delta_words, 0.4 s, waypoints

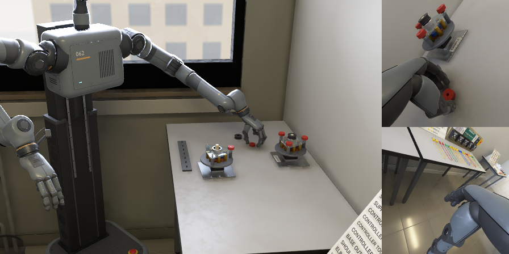R -430 725 1122, 0 100 0, 71 0 -71, 96, tips 17 -13 122, 29 106 123, 6 107 125, -18 107 121. L 302 860 1801, 0 100 0, -91 0 42, 35, tips 17 -23 123, 26 -74 124, 6 -74 124, -13 -40 66. Base. Camera 883, 1 40 92, 100 -1 0

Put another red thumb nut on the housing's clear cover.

R right 0t500500500i500500500 L down 5 tipaway 0 open 1t500500500i500500500m500502500r500500501 B500500500
